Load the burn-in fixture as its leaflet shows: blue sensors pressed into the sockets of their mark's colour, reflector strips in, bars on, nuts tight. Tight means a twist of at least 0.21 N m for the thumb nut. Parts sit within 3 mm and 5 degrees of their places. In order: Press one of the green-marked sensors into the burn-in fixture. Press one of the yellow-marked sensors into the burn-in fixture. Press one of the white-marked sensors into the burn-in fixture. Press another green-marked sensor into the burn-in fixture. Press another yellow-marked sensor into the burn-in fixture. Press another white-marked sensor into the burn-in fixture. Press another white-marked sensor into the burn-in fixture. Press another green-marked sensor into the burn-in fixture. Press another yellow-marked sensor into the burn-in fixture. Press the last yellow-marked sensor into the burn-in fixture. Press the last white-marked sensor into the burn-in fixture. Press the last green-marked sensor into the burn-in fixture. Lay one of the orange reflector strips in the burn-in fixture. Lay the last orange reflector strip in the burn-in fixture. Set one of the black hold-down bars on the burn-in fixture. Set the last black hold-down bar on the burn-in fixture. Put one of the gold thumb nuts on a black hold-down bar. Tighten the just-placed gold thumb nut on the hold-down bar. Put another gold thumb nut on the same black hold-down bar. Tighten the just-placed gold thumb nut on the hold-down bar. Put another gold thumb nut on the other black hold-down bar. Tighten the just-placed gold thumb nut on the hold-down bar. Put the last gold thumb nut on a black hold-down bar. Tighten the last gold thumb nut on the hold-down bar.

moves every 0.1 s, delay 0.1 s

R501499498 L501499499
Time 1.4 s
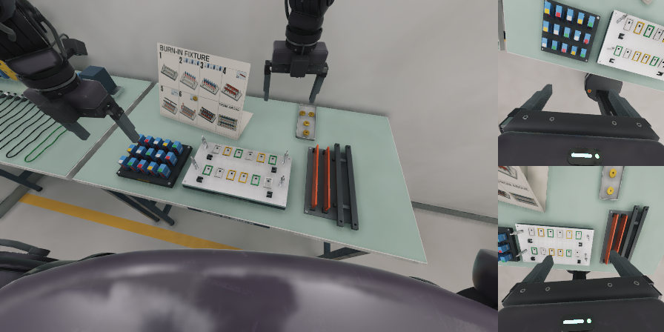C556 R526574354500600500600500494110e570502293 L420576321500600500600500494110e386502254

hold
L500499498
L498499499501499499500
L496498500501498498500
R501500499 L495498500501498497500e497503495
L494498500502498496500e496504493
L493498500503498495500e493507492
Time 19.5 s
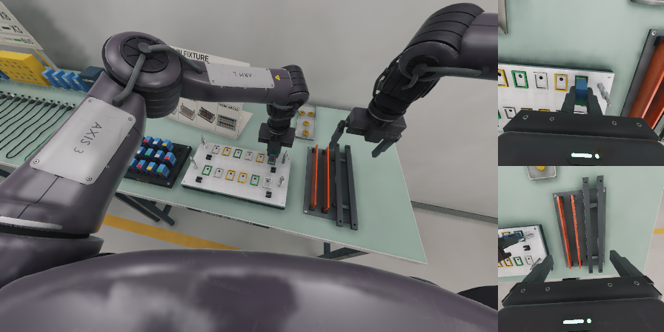C556 R575601331499600500597501477110e612511269 L522631350500600500597499477019e461535313

L498501499
L498504499
L498506499
L498506499
L498507499
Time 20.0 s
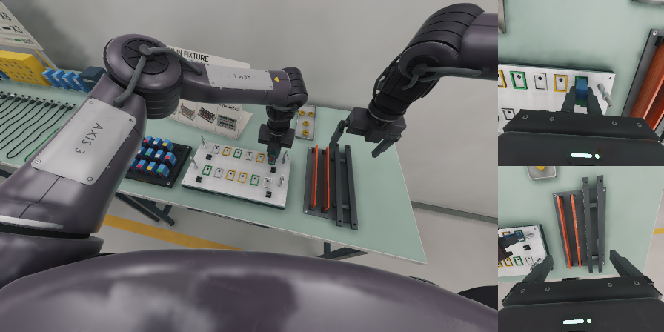C556 R575601331499600500597501477110e612511270 L522632350501600500597499477019e461536314

L498507499
L498508499
L498507499
L498508499
L498509499
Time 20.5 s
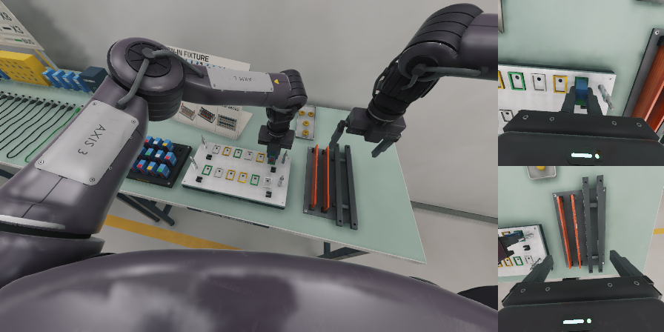C556 R575601332499600500597501477110e612511270 L522634351501600500597499477019e461537314

hold
hold
hold
L498508498
hold
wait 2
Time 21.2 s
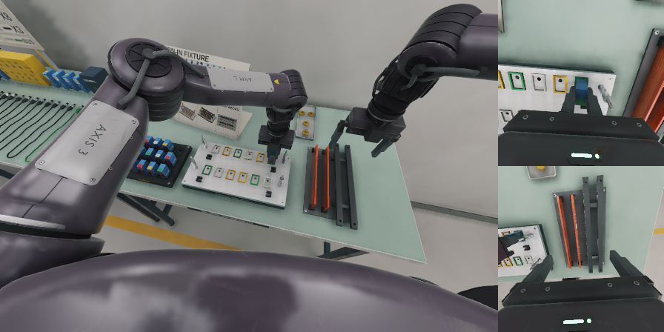C556 R575601332499600500597501477110e612511270 L522633351501600500597499477019e461537314

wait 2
L498506499
L499504499
L499503499
L499502499
L499501499
hold
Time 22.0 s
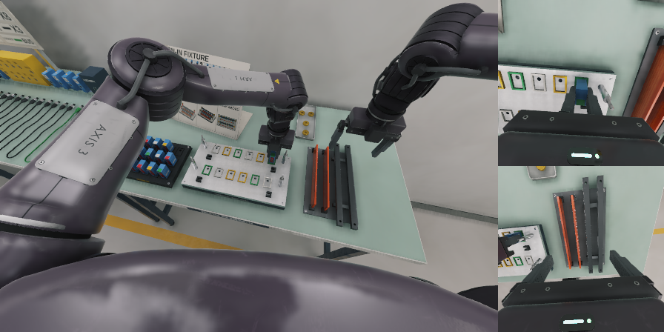C556 R575601332499600500597501477110e612511270 L522633350501600500597499477019e462537314

hold
hold
hold
L499500499
L499498499
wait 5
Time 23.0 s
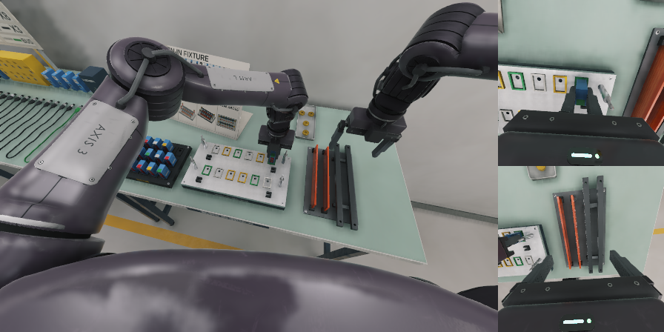C556 R575601331499600500597501477110e612511269 L522633350500600500597499477019e461537314

L499498499500500500514
L499498499500500500512
hold
hold
hold
L498500499
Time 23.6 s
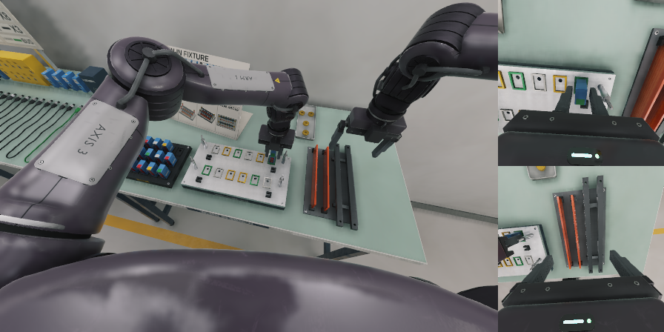C556 R575601331499600500597501477110e612511269 L522633350500600499597500477033e461537314

hold
hold
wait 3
L499495499
L499489499
L499482498
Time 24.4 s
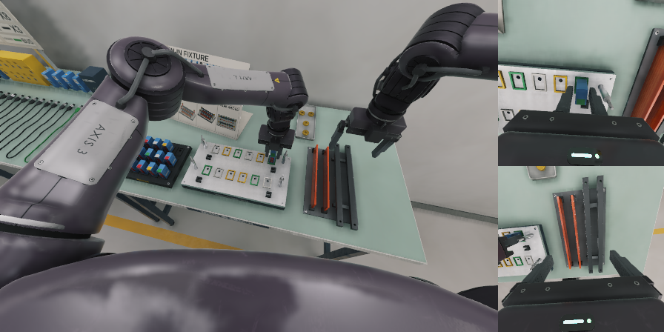C556 R575601331499600500597501477110e612511269 L522632350500600499597500477031e461537314

L498476498
L495469498
L490465500
L477470502e481480498
L462479504500499500500
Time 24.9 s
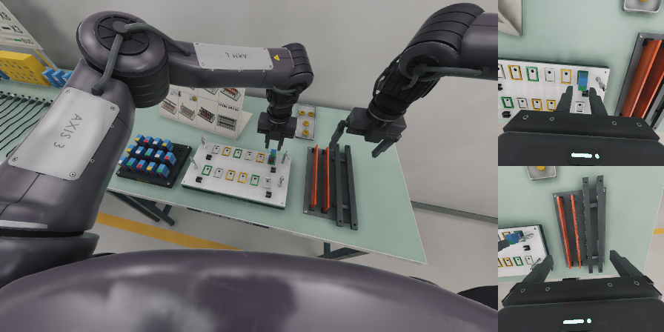C556 R575601331499600500597501477110e612511269 L520618350500600500597499477031e457529313

L454488505
L452496506
L453499507
L453499507e468496496
L454500506e470495494
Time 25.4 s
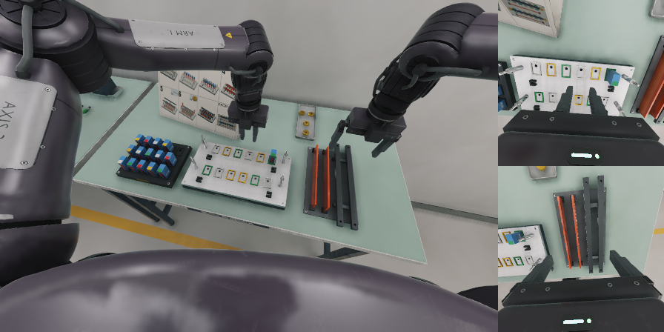C556 R575601331499600500597501477110e612511269 L497612354501600500597499478031e437524312

L454500505
L453500505
L453499505
L453498506
L454498506e478498490
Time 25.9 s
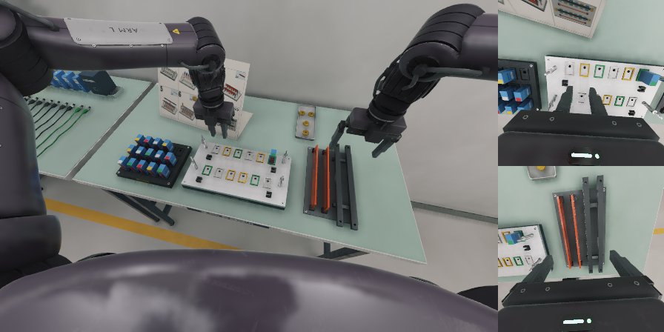C556 R575601331499600500597501477110e612511269 L471613357501600500597499478031e419522308

L455499506e481498490
L455500505e482501490
L455500505e482502491
L455499505e484502491
L454499506e487501492
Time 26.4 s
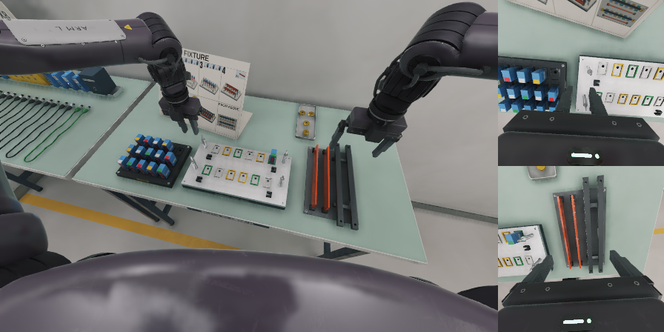C556 R575601331499600500597501477110e612512269 L444612361501600500597499478031e404522300

L453500506
L455506506
L459515504
L471527503
L484535503
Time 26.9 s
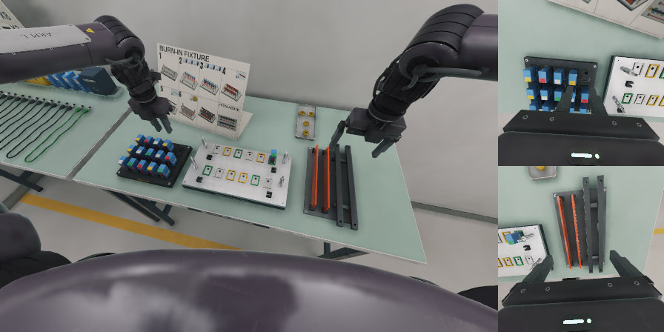C556 R575601331499600500597501477110e613511269 L422616365501600499597499478031e398525296

L493535500e501522507
L499529498e500522506
L501523498e500520505
L501518498
L501513498
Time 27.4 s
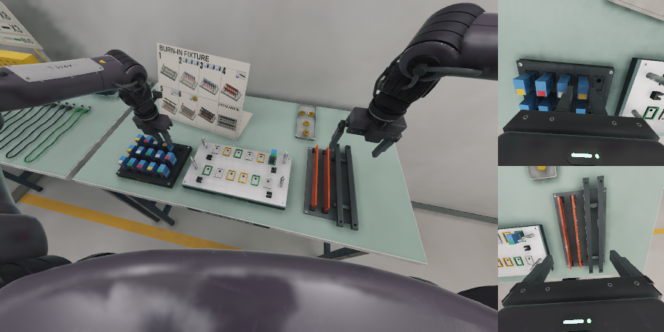C556 R575601331499600500597501477110e613511269 L417633365501600499597499478031e397536298

L501507499
hold
L500500498
hold
L500499499
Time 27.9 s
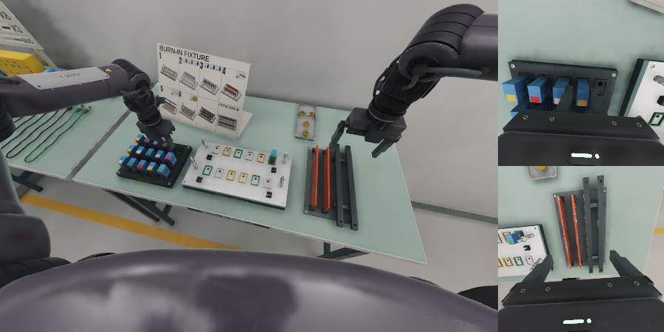C556 R575601331499600500597501477110e613511269 L417637365500600500597499478031e397538299

L501499499
L502500498
L502500498500500500469
hold
L501499498
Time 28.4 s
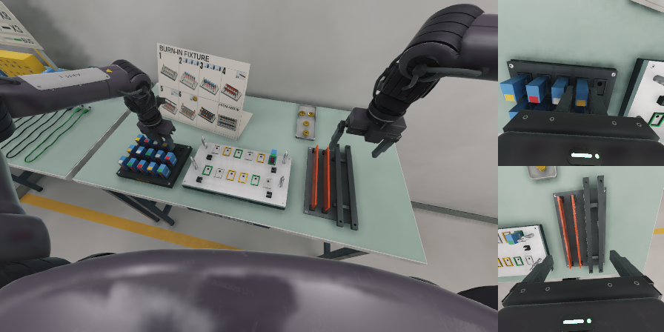C556 R575601331499600500597501477110e613511269 L418638365501600500597499478031e397538299

hold
hold
hold
hold
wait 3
L502499499
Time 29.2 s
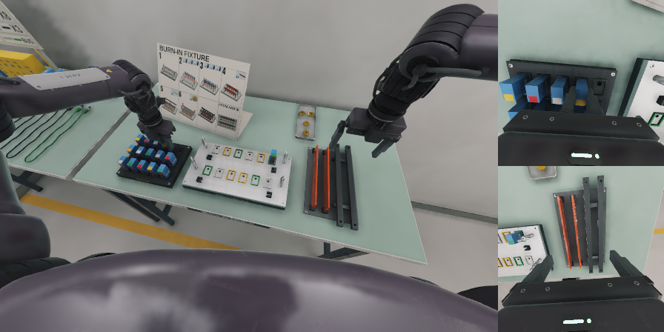C556 R575601331499600500597501477110e613511269 L418638365501600500597499478019e397538299

hold
hold
hold
L500494498
L501489498
